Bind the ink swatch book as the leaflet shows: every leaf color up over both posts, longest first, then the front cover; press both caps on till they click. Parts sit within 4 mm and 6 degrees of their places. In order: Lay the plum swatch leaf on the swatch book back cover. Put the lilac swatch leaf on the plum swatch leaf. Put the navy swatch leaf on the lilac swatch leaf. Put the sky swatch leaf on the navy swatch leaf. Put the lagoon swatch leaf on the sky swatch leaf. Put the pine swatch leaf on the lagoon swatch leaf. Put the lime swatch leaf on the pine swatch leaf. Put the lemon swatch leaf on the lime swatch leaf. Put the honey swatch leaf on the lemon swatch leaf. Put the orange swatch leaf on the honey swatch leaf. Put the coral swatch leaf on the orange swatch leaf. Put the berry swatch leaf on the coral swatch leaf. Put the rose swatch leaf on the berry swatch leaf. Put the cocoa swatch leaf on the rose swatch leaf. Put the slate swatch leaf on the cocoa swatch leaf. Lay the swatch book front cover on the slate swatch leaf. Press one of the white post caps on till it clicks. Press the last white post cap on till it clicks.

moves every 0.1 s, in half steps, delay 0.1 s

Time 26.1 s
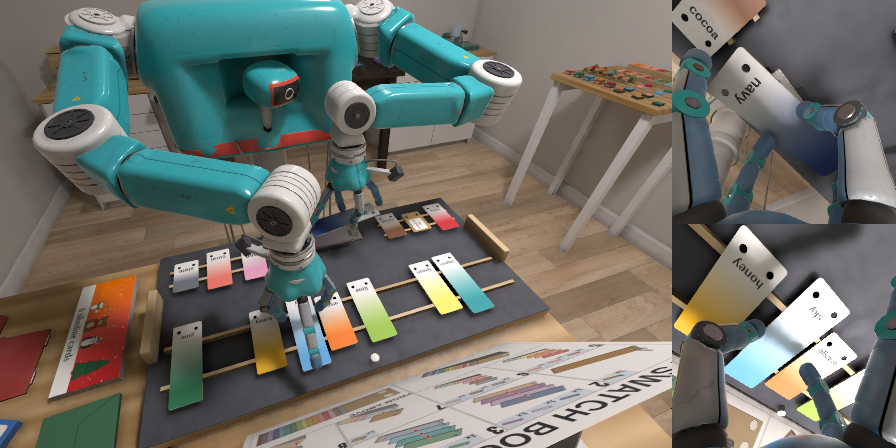C540 R487608326501600500595500532045t500470623i596500608m500529623r403500608e419550351 L503601380500600500539500408030t500523623i576500622m500479623r417500619e571551407

L469508511500518500500
L487504507
hold
hold
hold
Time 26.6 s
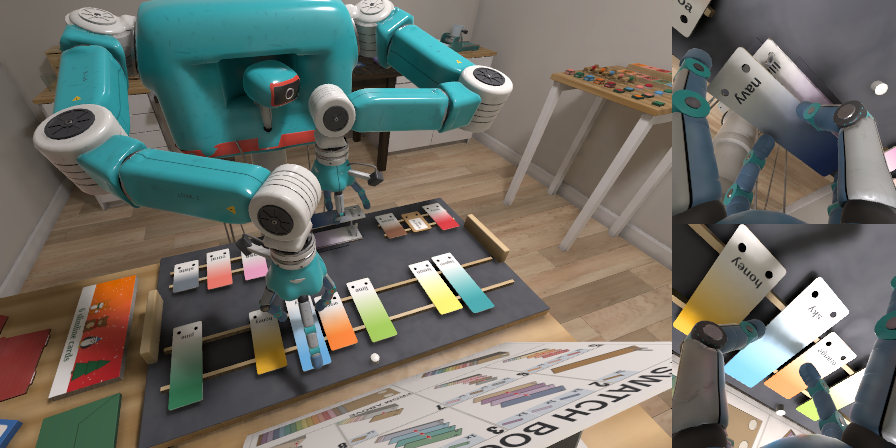C540 R487608326501600499595500532045t500470623i596500608m500529623r403500608e419550351 L499603382500600500532500405030t500523623i576500622m500479623r417500619e568553405

R497500501 L497498497
R500510500502500501500 L493498487
R500520500 L491500481
R500522500 L494504486
R499516502 L496504492
R499508502 L498504499
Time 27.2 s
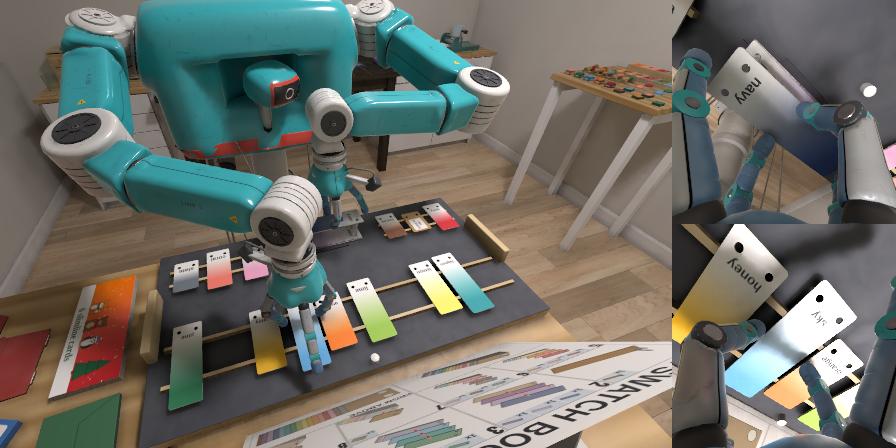C540 R487612326500600500595500532045t500470623i596500608m500529623r403500608e420552352 L498603378500600500532500405030t500523623i576500622m500479623r417500619e566553404

R499502502 L499506502
Rm500501500 L499508502
L500510500
R499496502 L500514500
L499520502
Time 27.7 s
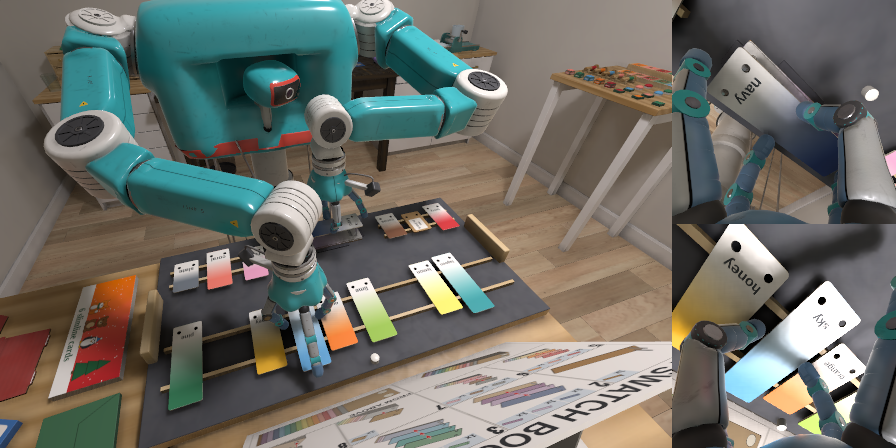C540 R487613326501600500595499532044t500470623i596500608m500528623r403500608e420553352 L498606378500600500532500405030t500523623i576500622m500479623r417500619e566554404

Rm500503501 L499524502
L499524502
L499516502
L499508502
Rm500501500
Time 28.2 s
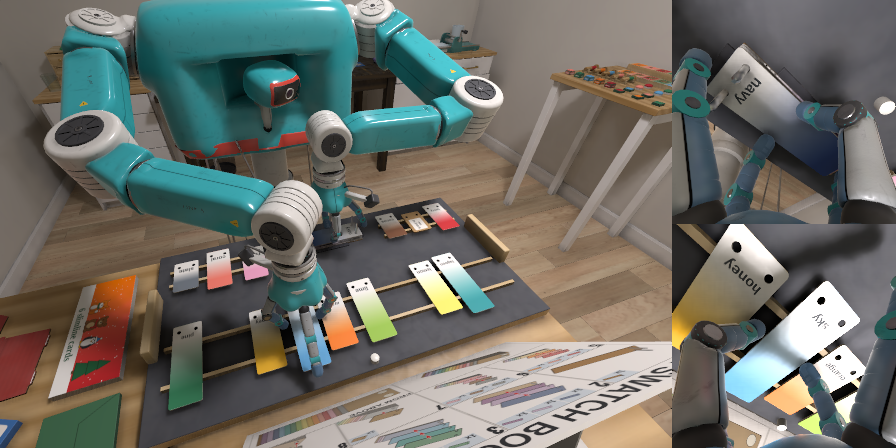C540 R487613326500600500595500532046t500470623i596500608m500529623r403500608e420553352 L498612378500600500532500405030t500523623i576500622m500479623r417500619e565558405

Rm500499500
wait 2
R499498502t500506500m500493500 Lt500492497i501500499m500512495r499500499
R499500502t500508500 Lt500497498i508500496m500505497r495500496
Rt500504499i498500501m500493498r501500501 L499496502t500503500i517500490m500496500r490500493
Rt500505498i496500503m500491497r504500503 L499494502t500506501m500492501r488500491
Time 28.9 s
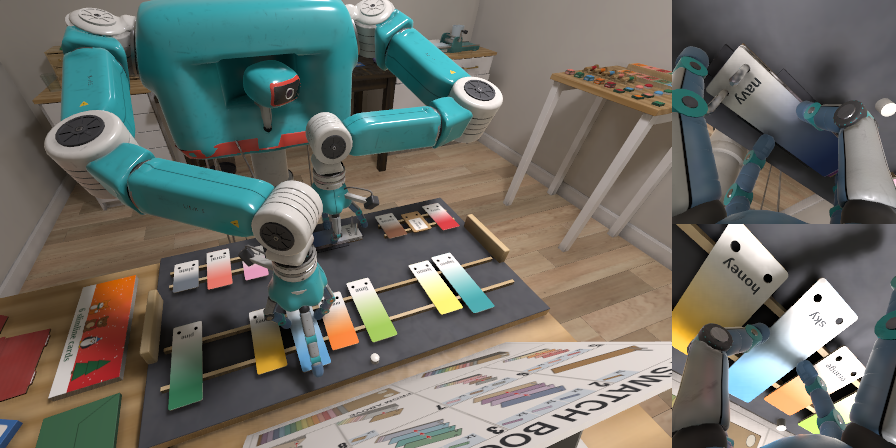C540 R487613326500600500595500532036t500476623i596500609m500525623r403500608e420553352 L498613378500600500532500405030t500523622i580500620m500479622r415500617e565558405

Rt500506498i495500504m500490497r505500504 L499490502t500507501i513500490m500491501r491500493
Rt500506498i496500504m500491497r505500504 L499480502t500504501i506500495m500494501
R497496501t500506498i495500504m500490496r505500504 L499462502r497500497
R497492501t500507498i495500504m500489496r505500504 L504446499500496500500i503500497
R499482502t500507497i495500504m500488495r506500504 L526444489500480500500i503500497
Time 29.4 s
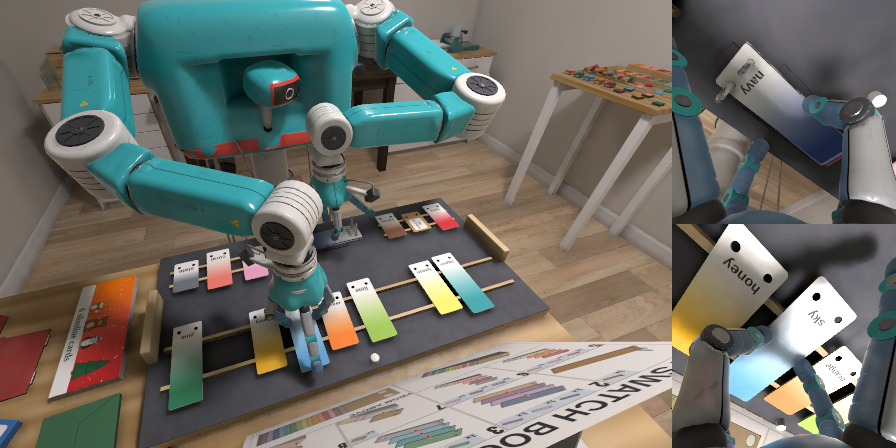C540 R487613326500600500595500532031t500478622i590500614m500522622r410500614e420553352 L498607378500600500532500405045t500529624i594500611m500471623r406500610e565556405

R503466505500502500500i494500504r506500504 L555452477500458500500r497500497
R507444523500520500500r506500504 L591470461500432500500i502500498
R512430548500542500500i498500501r506500503 L617488448500414500500
R519444575500568500500i497500501r505500503 L628496443500404500500
R524472598499586502500i497500502 L629500441500404500500i502500498
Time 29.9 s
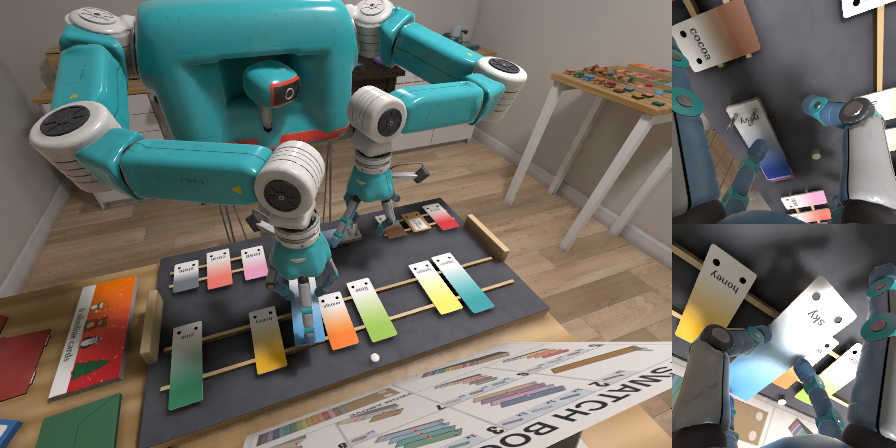C540 R489601333501600500599499511031t500477622i583500618m500521622r419500619e419549351 L520599368499600500577500437045t500529624i593500611m500471623r406500611e576550411

R529490609499596502500i496500502r504500502 L632510440500402500500
R531498610500598500500i496500502r502500501e528524519 L627520443498406499500
R532498608500600500500e533524523 L609528452499420497500i502500498
R530498608500598500500i498500501r501500500 L587532462501434498500
R525502594500584500500 L556526473500456500500i502500498
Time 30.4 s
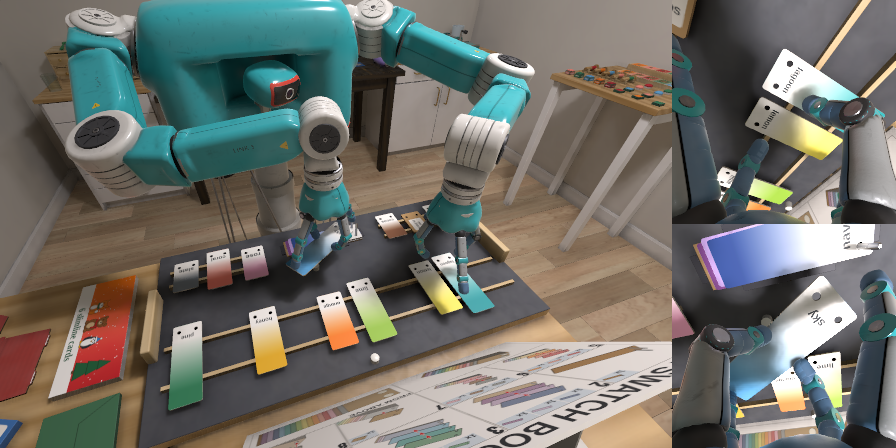C540 R498600364500600499566500425031t500477622i578500621m500521622r422500621e427555356 L554606353500600500598500520045t500529624i592500612m500471623r406500611e583551419

R521508575500568500500i498500501r502500500e528514523 L532516485498474499500i505500496
R513510552500546500500e519498512 L514506494498488499500
R508510530500528500500e509498505
R502506513
hold
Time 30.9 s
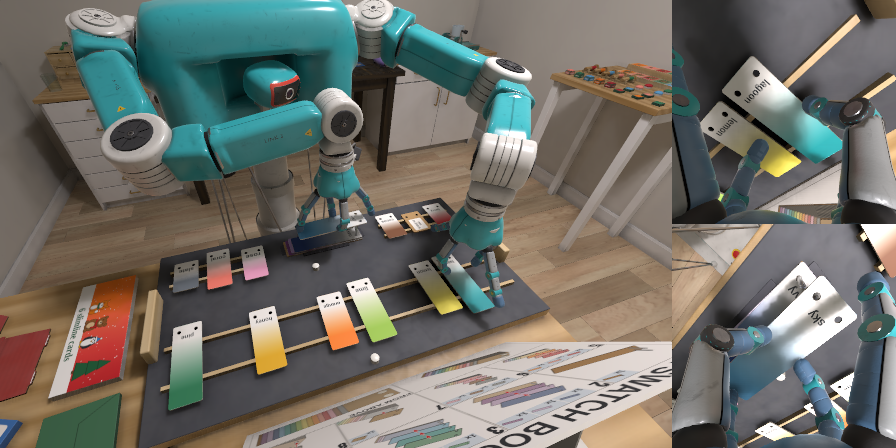C540 R501603376499600499533500406031t500477622i576500622m500521622r425500621e431557360 L558609350499600500595501532045t500529624i595500610m500471623r406500611e582552419

R499496502501500498500
R499496502
R499496502500500500500
R497496501
R494498506500502500500 L502506501501500498500
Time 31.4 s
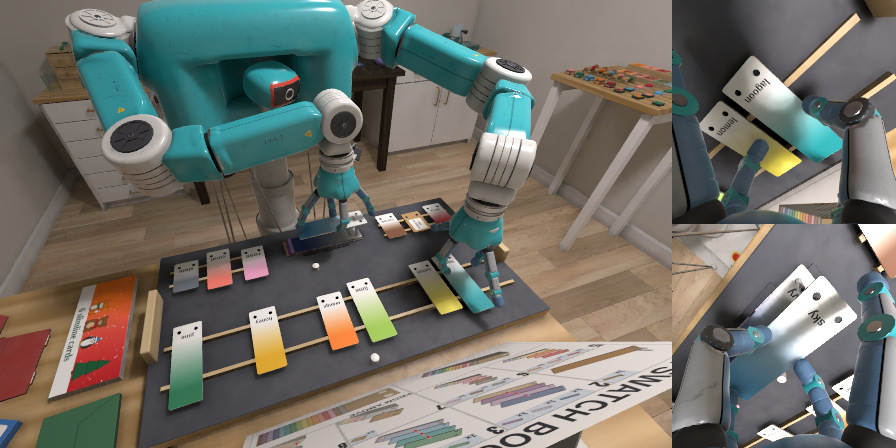C540 R502603376500600500532500405031t500477622i576500622m500521622r425500621e431557360 L558608350500600499595501532045t500529624i596500609m500471623r406500611e582552419

R488498511500504500500 L503514499
R488500511 L500518500
R494502506 L500516500
R496502505 L499512502
R499504502 L499504502
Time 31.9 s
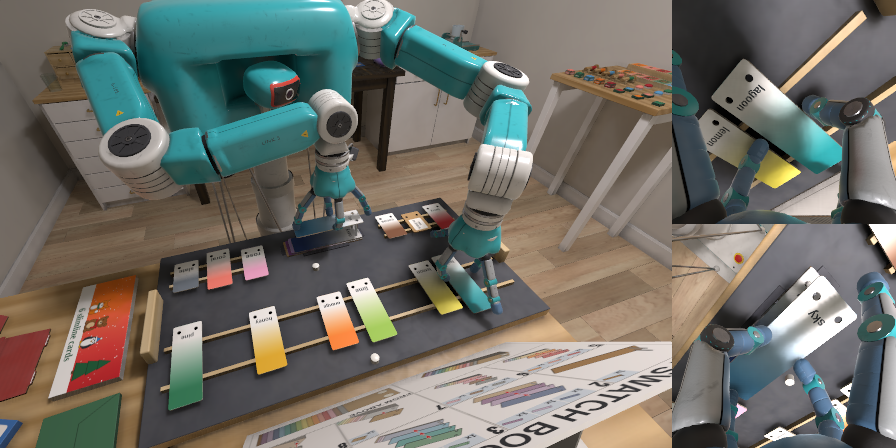C540 R500603378500600500531500405031t500477622i576500622m500521622r425500621e430559359 L559613350500600500595500532045t500529624i596500609m500471623r406500611e582554419

R499506502
R499506502
R499510502
R499516502
R499522502
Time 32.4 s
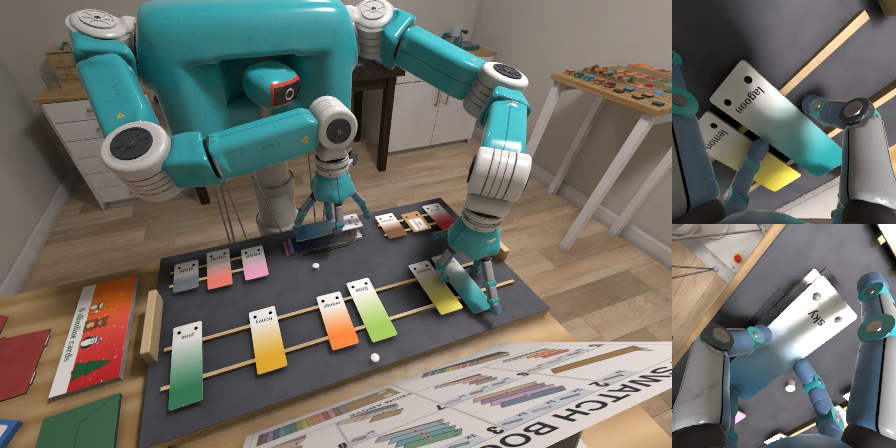C540 R500606378500600500531500405031t500477622i576500622m500521622r425500621e430560360 L559613350500600500595500532045t500529624i596500609m500471623r406500611e581554419

R499524502
R499518502
R499508502
R499502502
hold
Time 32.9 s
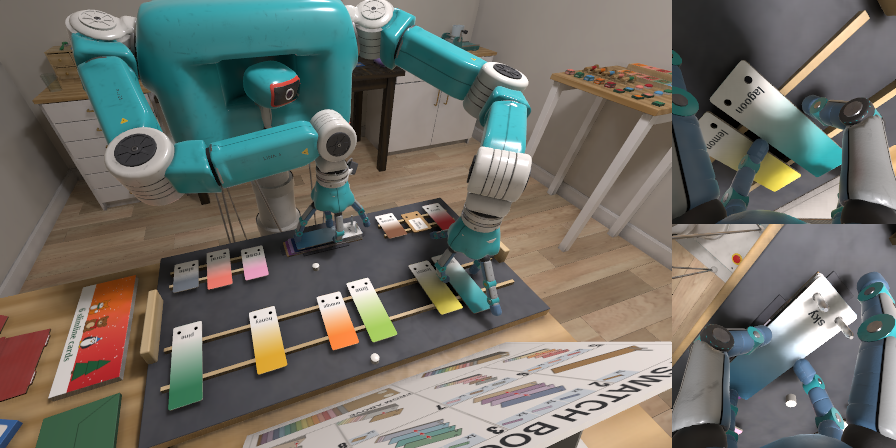C540 R500612378500600500531500405031t500477622i576500622m500521622r425500621e429563361 L559613350500600500595500532045t500529624i596500609m500471623r406500611e581554419

Lm500500499
hold
Lt500495500m500505500r498500498
Rt500504498i505500497m500493497r495500498 Lt500490499m500509500
R500494500t500498500i514500492m500501500r486500492 Lt500495498i499500500m500505499
Rt500494501i515500491m500507501r486500492 Lt500494497i498500502m500508497r501500500
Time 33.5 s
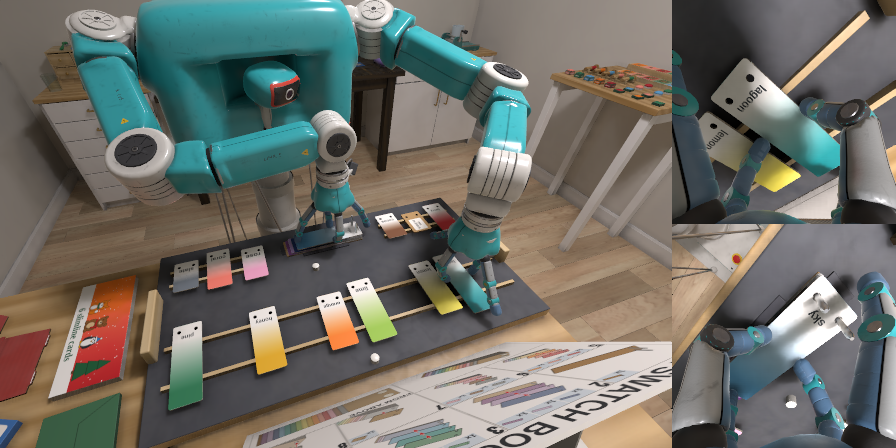C540 R500612378500600500531500405031t500477622i577500621m500521622r424500621e429563361 L559613350500600500595500532037t500525624i596500609m500474623r406500611e581554419

Rt500493501i512500492m500509501r485500490 Lt500493498i497500503m500510497r502500501
Rt500495501i506500495m500507501r490500493 Lt500493498i497500503m500509497r502500502
Rt500498500i504500496 Lt500493498i496500503m500510497r502500501
Ri503500497 Lt500492497i495500504m500511496r502500501
Rr499500499 Li496500503m500512496r503500502
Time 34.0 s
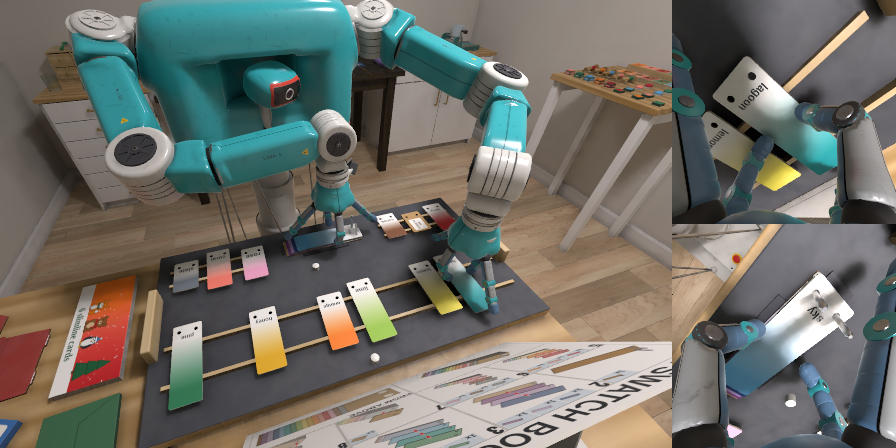C540 R500612378500600500531500405045t500471623i592500613m500529623r404500609e429563361 L559613350500600500595500532030t500521622i589500615m500477622r412500615e581554419

Li497500502r506500504
R499496502 L499498502
R499490502
R499480502 Li498500501m500512495r503500502
R499464502 L499496502
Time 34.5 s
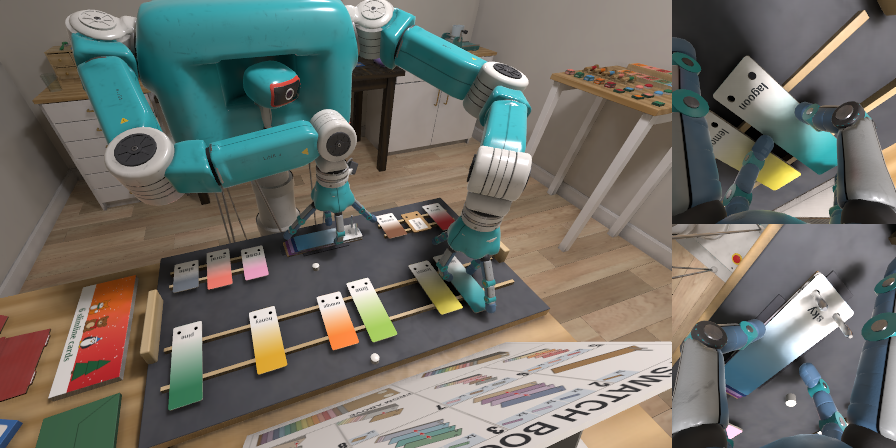C540 R500611378500600500531500405045t500471623i591500613m500529623r404500608e429562360 L559613350500600500595500532030t500521623i585500617m500478623r417500619e581554419

R496452499500498500500 L499490502i498500501
R483450482500486500500 L499482502i497500502
R464456460500472500500 L495470503500502500500
R442472432500454500500 L472446515500520500500
R425486412500440500500 L445428529500542500500
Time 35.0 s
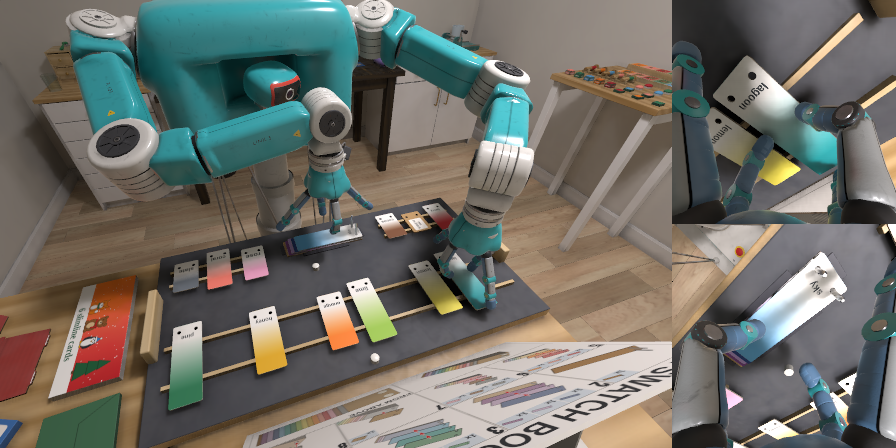C540 R496601373500600500540500409045t500471623i591500613m500529623r404500608e426557356 L559610350500600500595500531030t500521623i582500619m500478623r419500620e582553419

R419496404500434500500 L410444548500568500500i501500499r499500499
R420496406500432500500 L383472560500586500500
R420496406499432502500 L372492569500596500500
R418496406499432502500 L371498573502598501500i498500501r502500501
R418496406500432500500 L369498573502598501500
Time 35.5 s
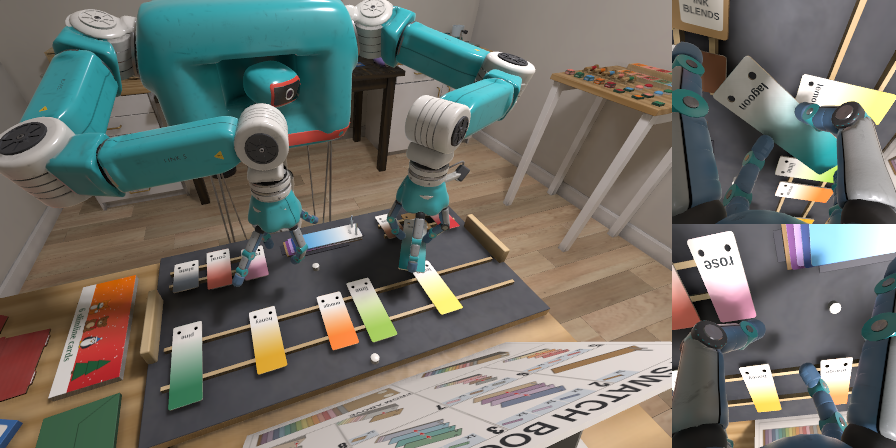C540 R475599348500600500585500447045t500471623i591500613m500529623r404500608e403553347 L534600363500600499595499468030t500521623i582500619m500478623r419500619e582549417

R417498403500432500500 L372498569502594501500
R418506406500432500500e434478496 L392500559500580500500
R421516409500434500500 L414504547500566500500
R431526420498442499500 L442508532501544503500
R445534435498452499500 L466510521501526503500
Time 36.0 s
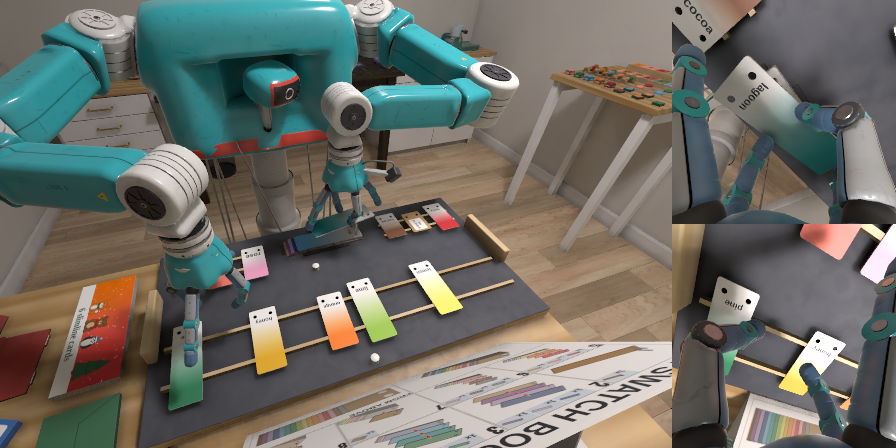C540 R453601323500600500600500506045t500471623i591500613m500529623r404500608e385548345 L504601379501600499543499410030t500521623i579500620m500478623r421500620e570552407

R464526455499468502500 L484506510500512500500
R479514475499482502500 L494500505500504500500
R490504491498490499500 L499496502
R494500498
hold
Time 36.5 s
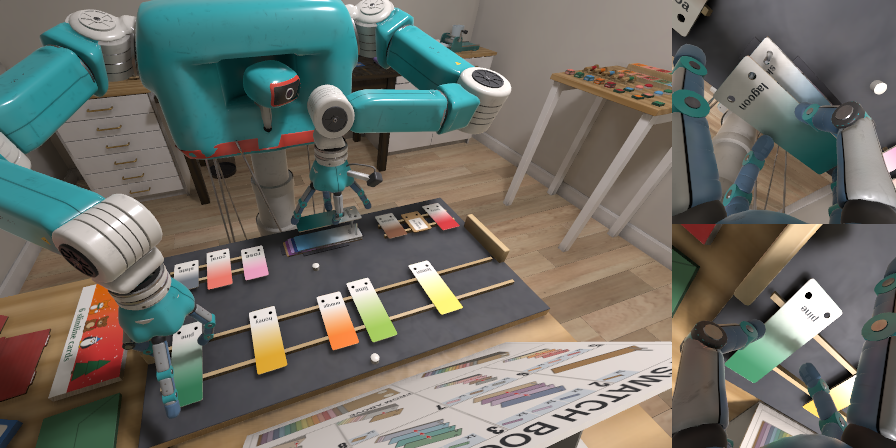C540 R444608312500600500595500532045t500471623i591500613m500529623r404500608e381549346 L499603382500600500531500405030t500521623i579500620m500478623r421500620e567553405

hold
R501498503 L500498500
R502506501 L500498492
R502516501502502501500 L503498484
R502522501 L502500486
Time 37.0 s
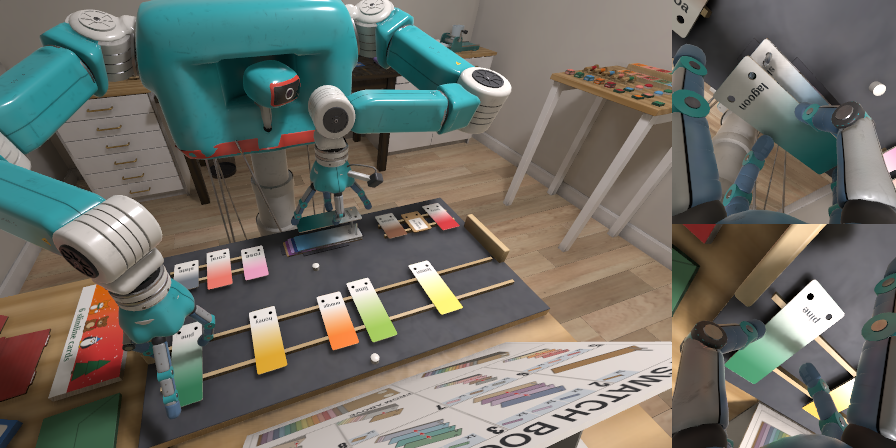C540 R444609311500600499595500532045t500471623i591500613m500529623r404500608e381550346 L499603381500600500532500405030t500521623i579500620m500478623r421500620e567553405

R502520501500500500500 L500502492
R499510502 L501504498
R499502504 L499504502
R499500502 L499506502
L499508502
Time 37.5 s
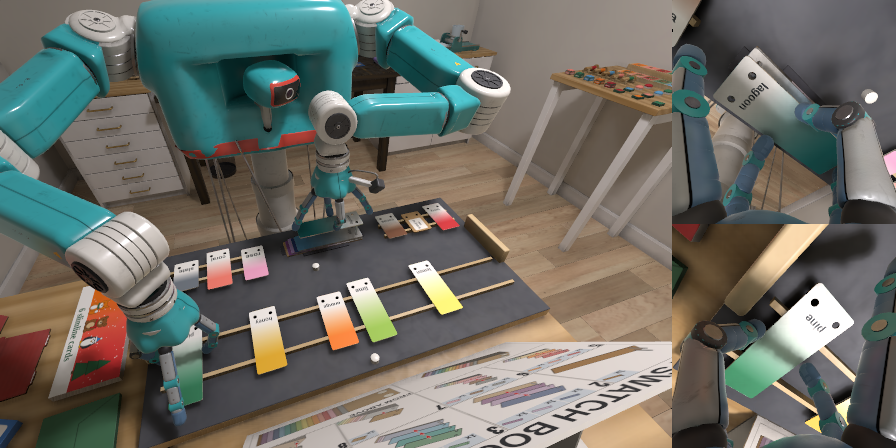C540 R444613311500600500595500532045t500471623i591500613m500529623r404500608e382552346 L500604378500600500532500405030t500521623i579500620m500478623r421500620e567554405

L499512502
L499514502
L499518502
L499522502
L500518500
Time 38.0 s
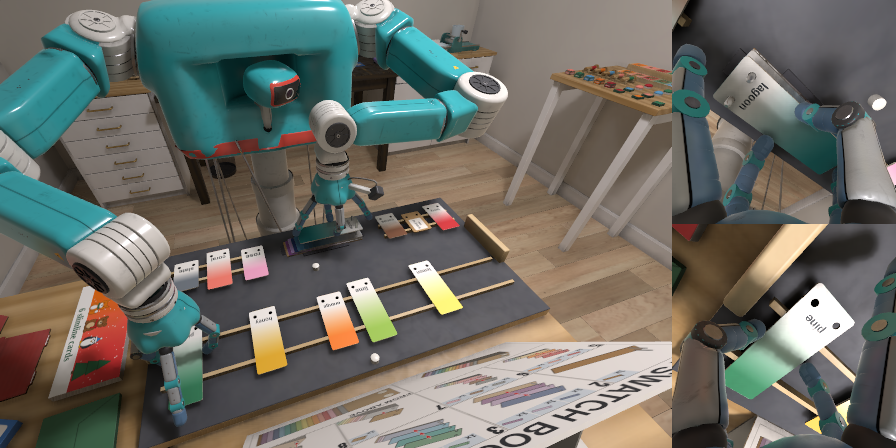C540 R445614311500600500595500532045t500471623i591500613m500529623r404500608e382552346 L500609379500600500532500405030t500521623i579500620m500478623r421500620e567556406

L499510502
hold
hold
hold
Rt500508500i505500496m500491500 Lt500493497m500510496
Rt500504500m500497499 L500494500t500499499i507500495m500503498r493500495
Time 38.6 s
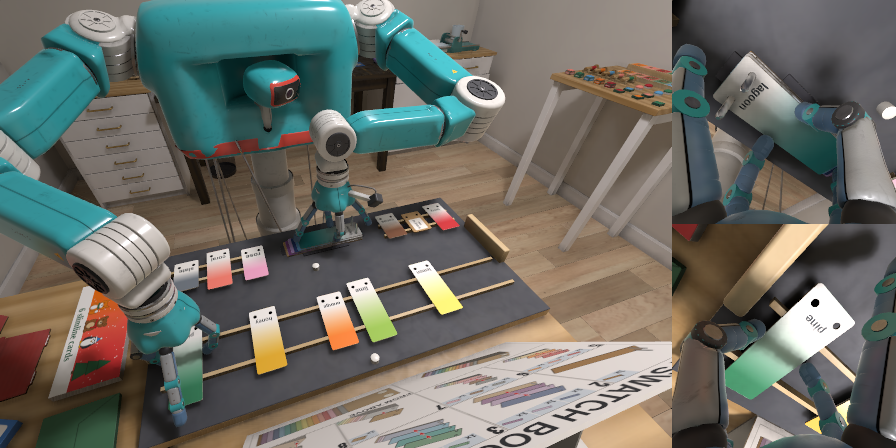C540 R445614311500600500595500532045t500471623i591500613m500529623r404500608e382552346 L500612379500600500532500405030t500521623i579500620m500478623r421500620e567558406

Rt500505498i503500497m500492497r502500502 Lt500505500i511500493m500496500r489500493
Rt500504498i499500501m500491497r505500504 Lt500507501i515500490m500493501r489500493
Rt500506498i497500502m500491497 Lt500507501i512500491m500492501r488500491
Ri497500502m500492498r505500504 Lm500495501
Ri497500502m500493498r505500504 Lm500498500
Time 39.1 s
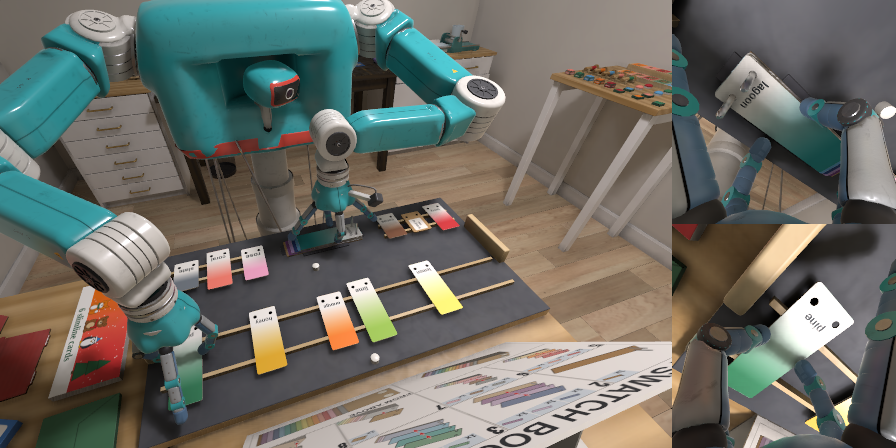C540 R445613311500600500595500532031t500477622i592500612m500522622r408500612e382552346 L500612378500600500532500405041t500528623i593500611m500473623r409500613e567558406

Rt500504499i495500504m500492497r505500504
Rt500505498i494500504m500490496r506500504
Rt500506498r506500504 L499496502
Ri495500503r505500503 L499492502
Ri494500503r505500503 L499486502
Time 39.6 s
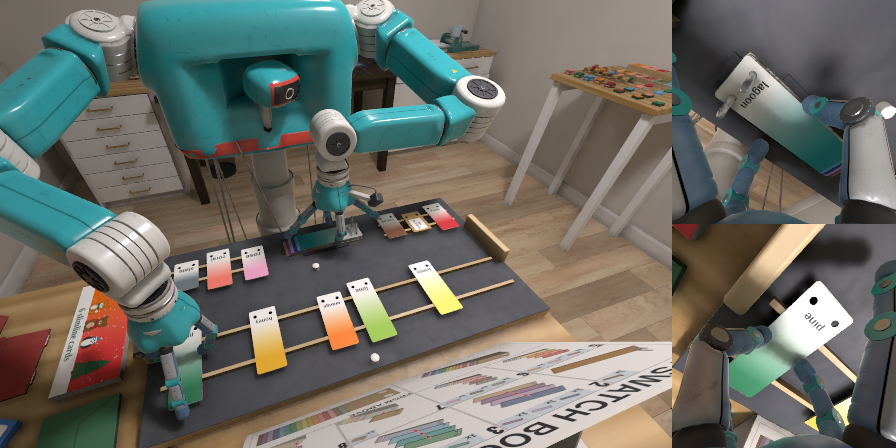C540 R445613311500600500595500532031t500477622i585500617m500522622r415500617e382552346 L500612378500600500532500405045t500529623i596500608m500471623r404500608e567558406

R497498501 L500474500
R499494502i494500503r504500502 L500458500
R499488502i495500502 L507450492500488500500
R499478502 L520450475500470500500
R509460513500508500500r503500501 L536464452500446500500
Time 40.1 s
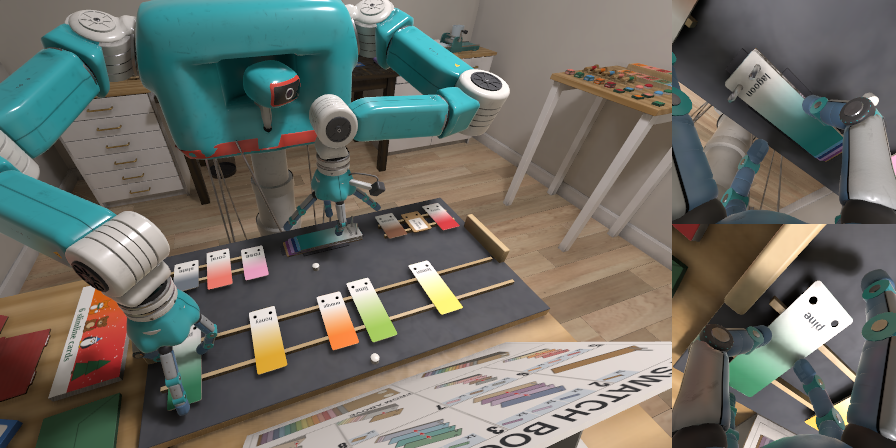C540 R445613311500600500595500532031t500477622i578500621m500521622r421500620e382552346 L500604378500600500535500406045t500529623i596500608m500471623r404500608e567554405

R526434531500520500500 L550482432500422500500
R548432555500538500500 L560494420500406500500
R570456578500554500500 L563496417500402500500
R582478592500562500500 L564496415500402500500
R584492595500566500500 L561498416498404499500
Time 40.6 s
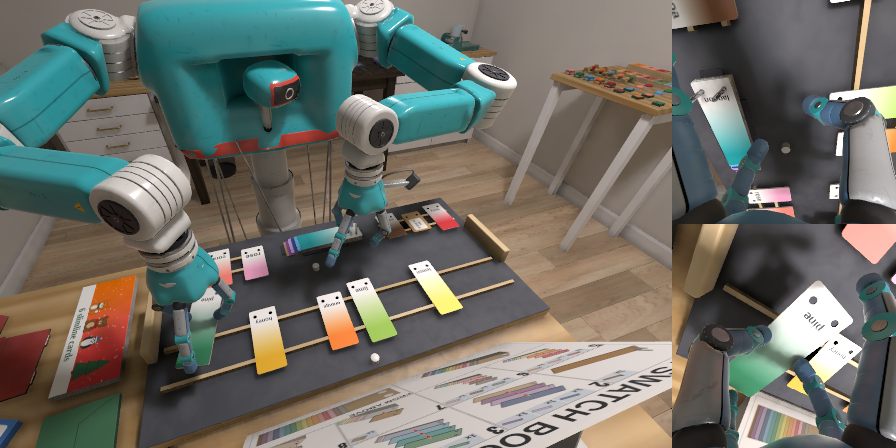C540 R454600322500600500600500506031t500477622i575500621m500521622r424500621e386548345 L514600359499600500588501452045t500529623i596500608m500471623r404500608e569551406

R585496597500568500500 L557496423498412499500
R583498597500568500500e579514510 L549496438498426499500
R584498595500568500500 L535496454498446499500
R583500597500568500500 L523496472498466499500
R581500596500568500500 L510496486500482500500
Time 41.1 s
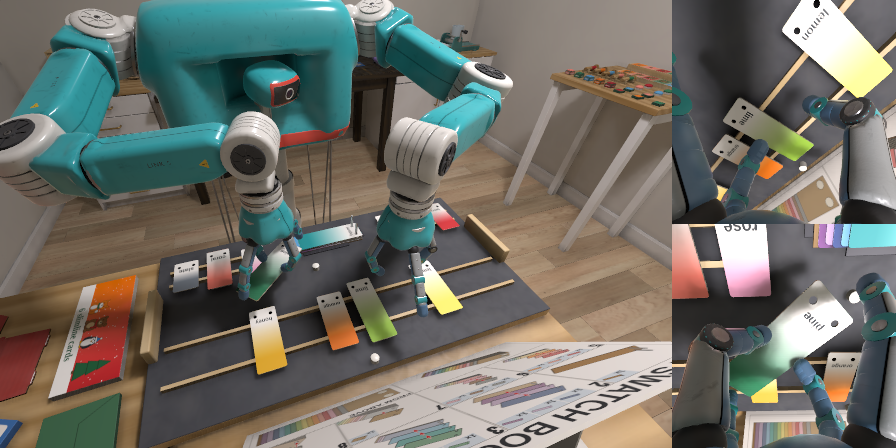C540 R477600347500600500585500448031t500477622i575500621m500521622r424500621e405552347 L528600341499600500597501524045t500529623i596500608m500471623r404500608e565550403

R583498597501568498500 L504498495
R575500588501560498500 L500498500
R561502573500550500500
R544506553500538500500
R529510536500526500500
